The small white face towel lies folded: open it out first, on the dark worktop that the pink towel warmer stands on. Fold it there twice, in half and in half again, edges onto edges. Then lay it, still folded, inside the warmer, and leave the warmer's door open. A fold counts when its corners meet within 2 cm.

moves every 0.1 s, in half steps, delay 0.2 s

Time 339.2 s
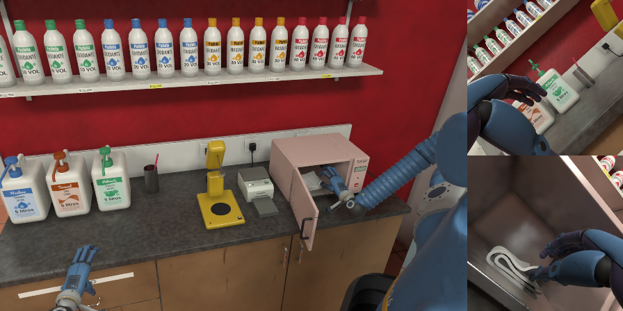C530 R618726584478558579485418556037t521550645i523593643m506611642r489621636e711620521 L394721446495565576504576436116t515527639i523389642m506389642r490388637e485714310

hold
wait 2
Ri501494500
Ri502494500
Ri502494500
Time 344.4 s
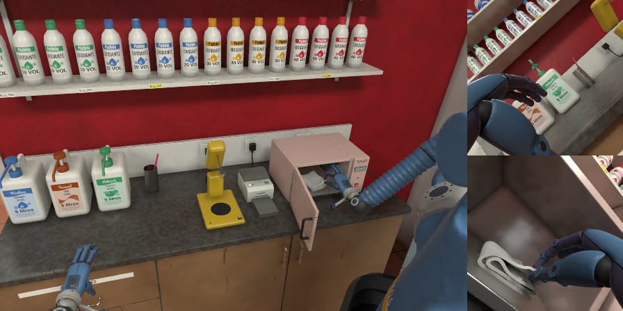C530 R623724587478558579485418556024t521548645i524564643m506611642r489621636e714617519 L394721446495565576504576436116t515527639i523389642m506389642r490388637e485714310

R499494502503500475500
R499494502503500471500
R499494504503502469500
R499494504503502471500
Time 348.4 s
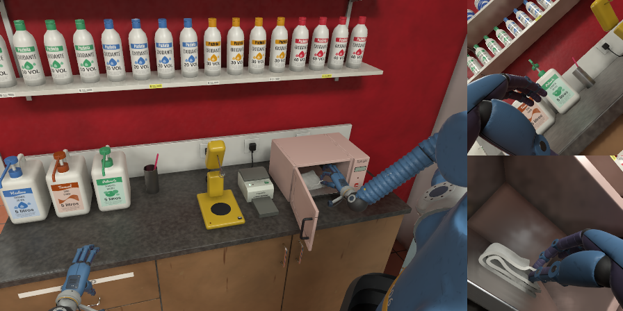C530 R619726588471562573493423563024t521548645i524564643m506611642r489621636e713618519 L394721446495565576504576436116t515527639i523389642m506389642r490388637e485714310

R493498495495500524500
R493498495493500523500
R493498495493500523500
R493498495494500521500
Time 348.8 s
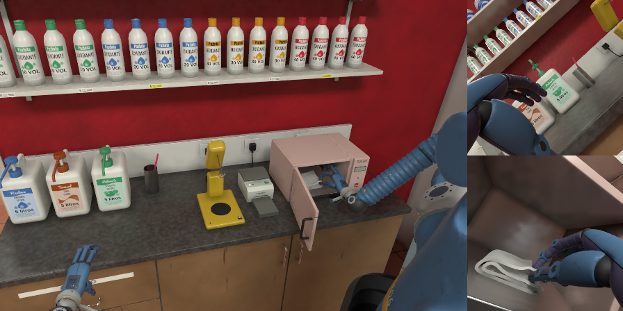C530 R617727588460560570506426567024t521548645i524564643m506611642r489621636e713619520 L394721446495565576504576436116t515527639i523389642m506389642r490388637e485714310

R495498496496500516500
R497496497498500510500
R499496497500500506500
hold
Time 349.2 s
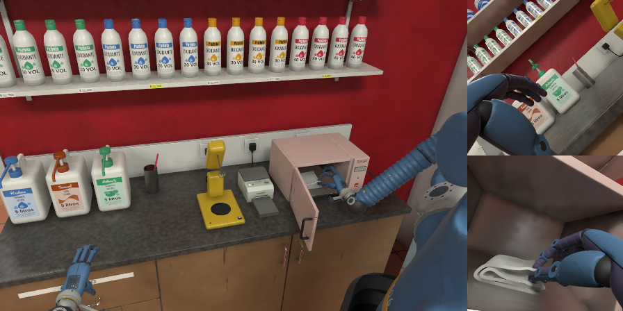C530 R615727587453557567515430570024t521548645i524564643m506611642r489621636e712619520 L394721446495565576504576436116t515527639i523389642m506389642r490388637e485714310

hold
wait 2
R501494496
R501492496
R501490498
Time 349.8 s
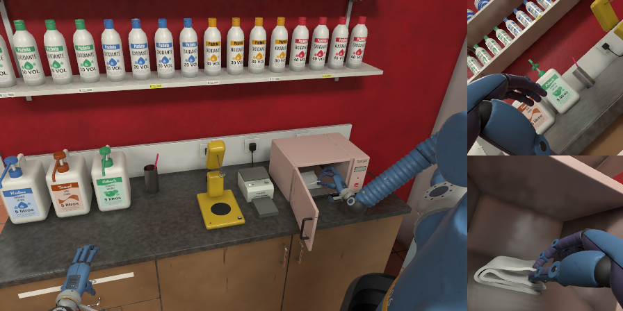C530 R615727587451556567517431570024t521548645i524564643m506611642r489621636e712620520 L394721446495565576504576436116t515527639i523389642m506389642r490388637e485714310

R501490498
R501490498
hold
hold
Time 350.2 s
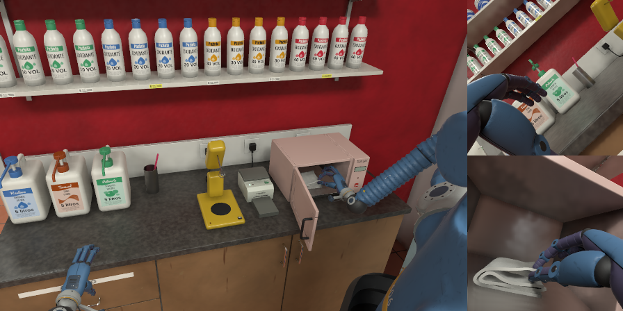C530 R615726587451556567517431570024t521548645i524564643m506611642r489621636e713619520 L394721446495565576504576436116t515527639i523389642m506389642r490388637e485714310

hold
Ri499503500
Ri499506502
R501494496i499506501
Ri499506501
Ri499506501
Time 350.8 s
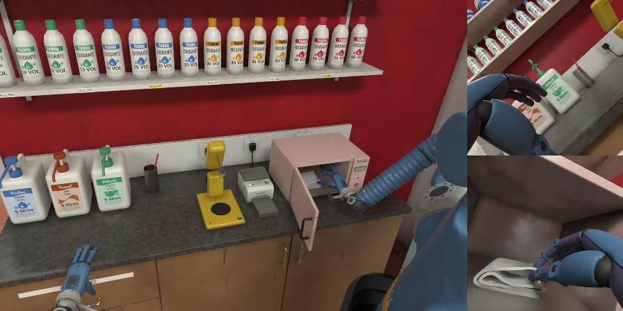C530 R615726587451556567517431570025t521550645i523569644m506611642r489621636e713619520 L394721446495565576504576436116t515527639i523389642m506389642r490388637e485714310

Ri499506501
Ri499506501
R499496497i499506501
Ri499506501
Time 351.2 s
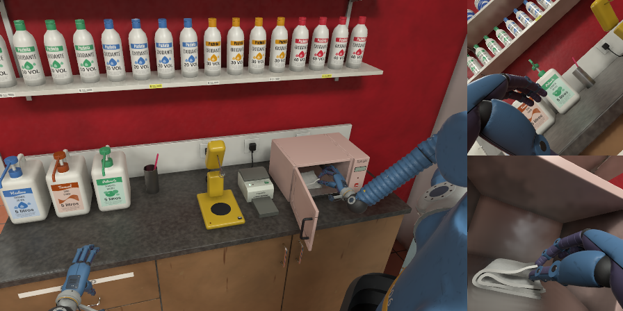C530 R615725587451556567517431570028t521550645i522575645m506611642r489621636e713619520 L394721446495565576504576436116t515527639i523389642m506389642r490388637e485714310

Ri500506500
Ri500506500
Ri501506500
Ri501506500
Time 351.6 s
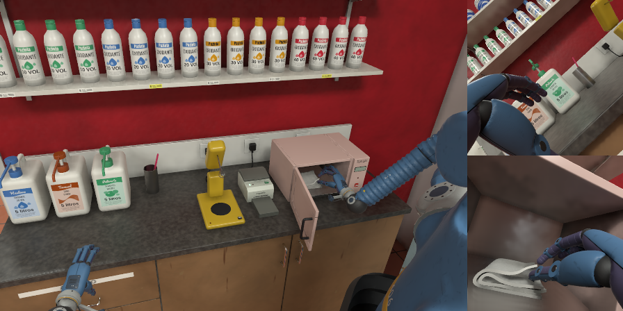C530 R615725587451556567517431570033t521550645i521584646m506611642r489621636e713619520 L394721446495565576504576436116t515527639i523389642m506389642r490388637e485714310

R501496496501500498500i501506500
R504496495502500494500i500506500
R505494493502500490500i500506500
R506494490504500484500i500506500
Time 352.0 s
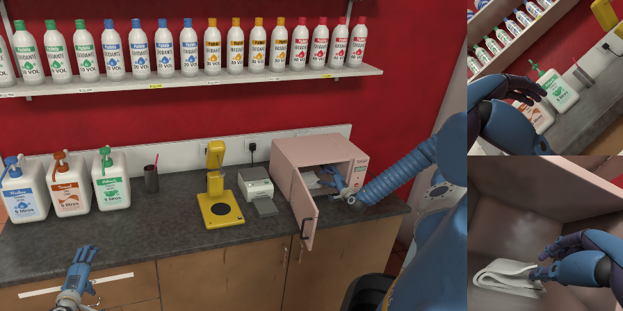C530 R615725587452556567516430570036t521550645i522591646m506611642r489621636e713619520 L394721446495565576504576436116t515527639i523389642m506389642r490388637e485714310

R508494486506500479500i500506499
R509494482507500477500i500505499
R510492480507500477500i500504499
R512490479507500477500i501505499
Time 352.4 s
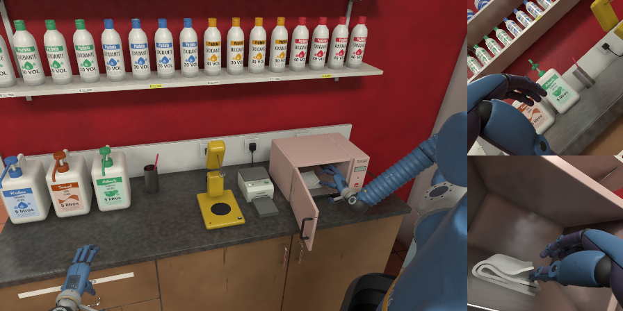C530 R617725585461560570506426567040t521550645i522599645m506611642r489621636e713617519 L394721446495565576504576436116t515527639i523389642m506389642r490388637e485714310

R512488475506502479500i501505499
R510486463507506483500
R507482454507510488500i500504499
R506482451507512492500i500504499
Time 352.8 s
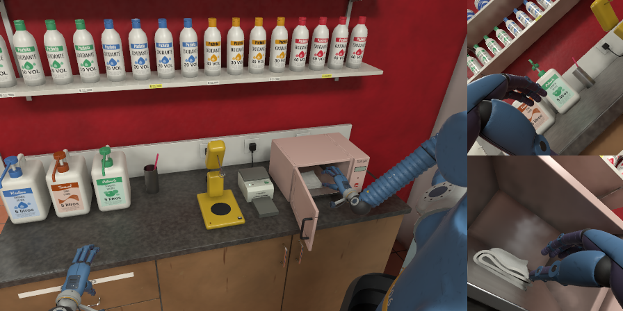C530 R620724580471562573496423563043t521550645i523605644m506611642r489621636e715615518 L394721446495565576504576436116t515527639i523389642m506389642r490388637e485714310

R506482457507510494500
R503486469506506496500i500503499
R503490482503504497500i500503499
hold
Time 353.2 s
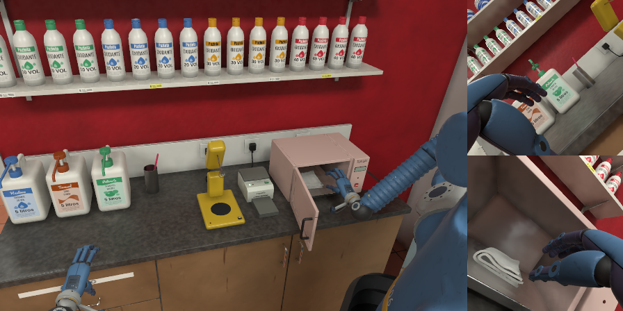C530 R622721572479559578496420560045t521550645i523609643m506611642r489621636e714616519 L394722446495565576504576436116t515527639i523389642m506389642r490388637e485714310

R501496496
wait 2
R504494495501496498500
R507492494499490497500
R514490492500480496500
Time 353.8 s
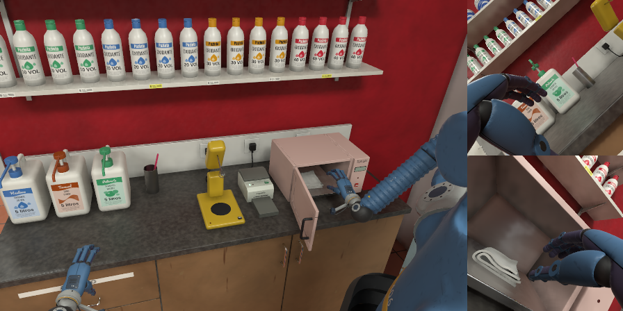C530 R622721571480559578496420560046t521550645i523611642m506611642r489621636e714616519 L394721446495565576504576436116t515527639i523389642m506389642r490388637e485714310

R519488490500472496500e528462477
R526486489498468493500e533454470
R526484489497466492500e529452469
R524488488497466492500e524456471
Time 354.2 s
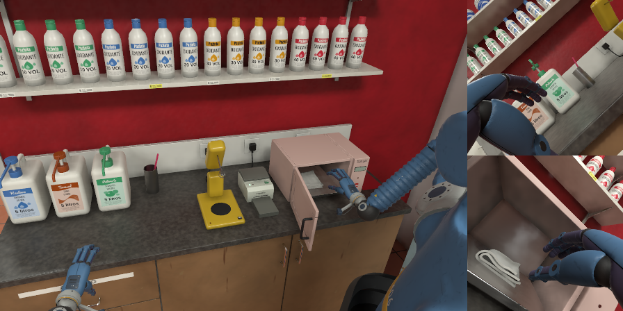C530 R624720570471561574484421559046t521550645i523611642m506611642r489621636e720608514 L394721446495565576504576436116t515527639i523389642m506389642r490388637e485713310

R521488489498468493500
R516488491500476496500
R511492494499484497500
R507496494
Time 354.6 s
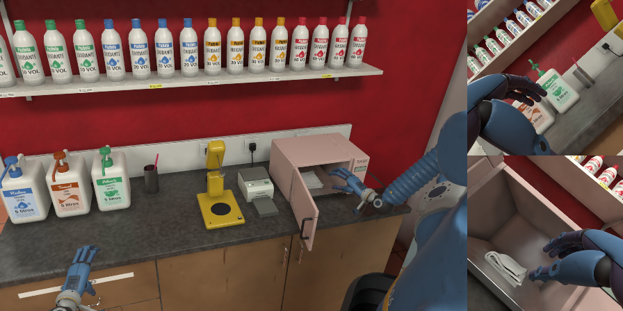C530 R628718567458564565466423554046t521550645i523611642m506611642r489621636e724599508 L394722446495565576504576436116t515527639i523389642m506389642r490388637e485714310

R503496497
R501494498500498500500
R501494498
R501496496500500500500
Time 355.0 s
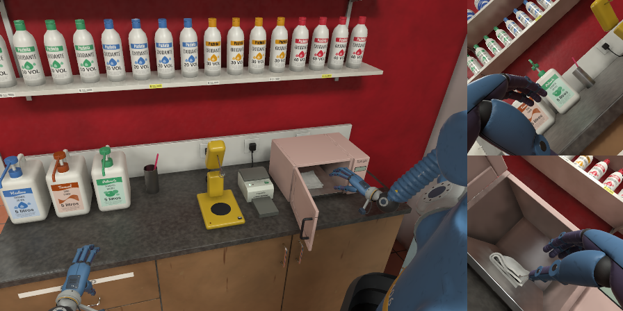C530 R629717567456564563463423552046t521550645i523611642m506611642r489621636e725598507 L394721446495565576504576436116t515527639i523389642m506389642r490388637e485714310

Ri501494501
R501496498
Ri501494501
Ri500494501
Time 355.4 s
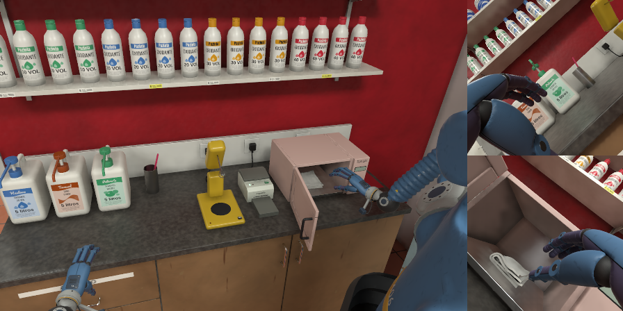C530 R629717567456564562463423552044t521550645i523608643m506611642r489621636e725598507 L394721446495565576504576436116t515527639i523389642m506389642r490388637e485714310

Ri500494501
Ri500495501
Ri500497500
Ri500498500
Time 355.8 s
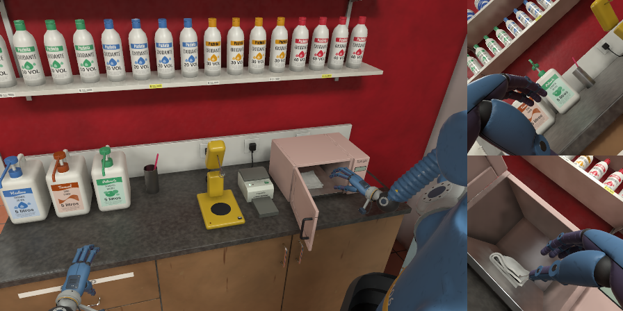C530 R629717567456564562463423552040t521550645i524600644m506611642r489621636e725598507 L394721446495565576504576436116t515527639i523389642m506389642r490388637e485714310

hold
Ri500498500
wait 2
R496500500501504498500i500499500
R487504506501510496500
R475512514505516493500
R466520521508522490500
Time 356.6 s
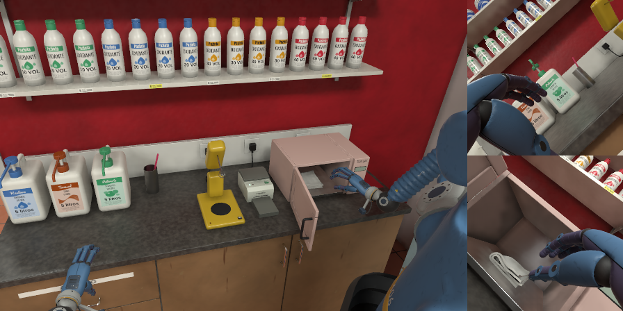C530 R629718567457565563463424553038t521550645i524596644m506611642r489621636e724599508 L394721446495565576504576436116t515527639i523389642m506389642r490388637e485714310

R460526525509528488500
R460526525508530486500
R465522523505524487500
R474514522506518490500
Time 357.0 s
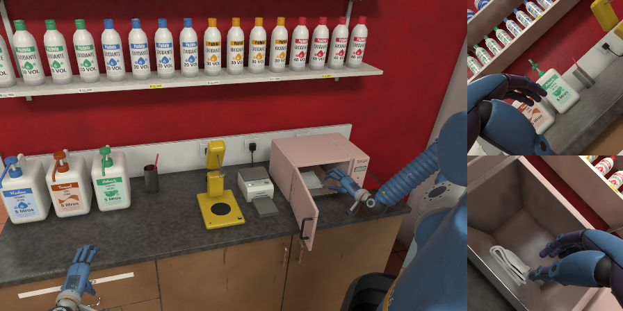C530 R622723573473564572467423555038t521550645i524596644m506611642r489621636e717611516 L394722446495565576504576436116t515527639i523389642m506389642r490388637e485714310

R482508519505512491500
R486506518503508493500
R491504518502506494500
R490502515504506495500
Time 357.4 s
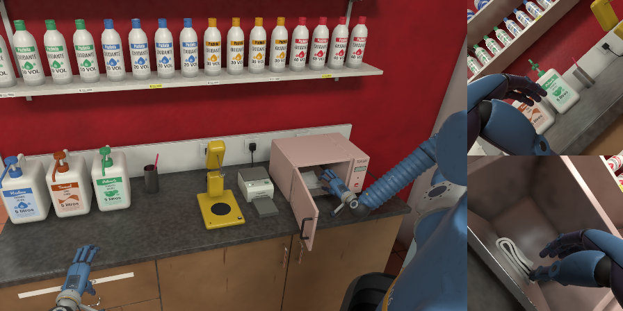C530 R618727578486563577468424556038t521550645i524596644m506611642r489621636e712618520 L394721446495565576504576436116t515527639i523389642m506389642r490388637e485714310

R491500512
R495500507501502498500
R499498502501502498500
hold
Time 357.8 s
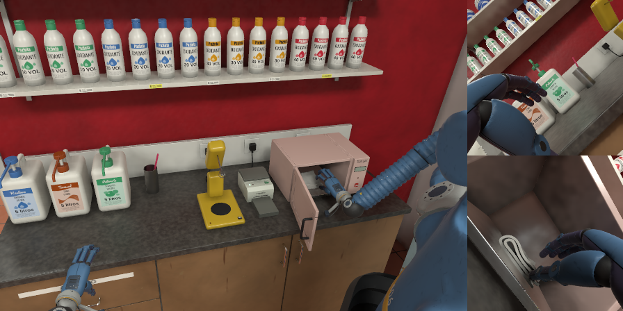C530 R616728582491562578467424556038t521550645i524596644m506611642r489621636e710620522 L394722446495565576504576436116t515527639i523389642m506389642r490388637e485714310

hold
hold
R501498498
R500500500
R499500502
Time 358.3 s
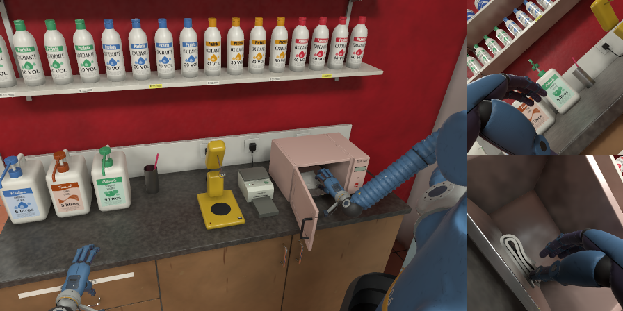C530 R616728582492562578467424556038t521550645i524596644m506611642r489621636e709621522 L394721446495565576504576436116t515527639i523389642m506389642r490388637e485714310

R499498504
R499496504
R499494502
R501492503
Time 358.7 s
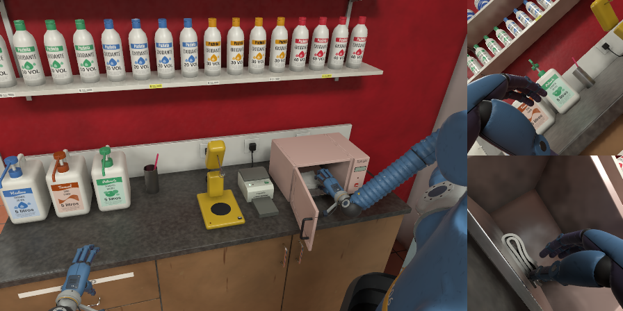C530 R616729583492562578467424556038t521550645i524596644m506611642r489621636e709621522 L394721446495565576504576436116t515527639i523389642m506389642r490388637e485714310

R502490501
R500488500
R500488500
R500488500
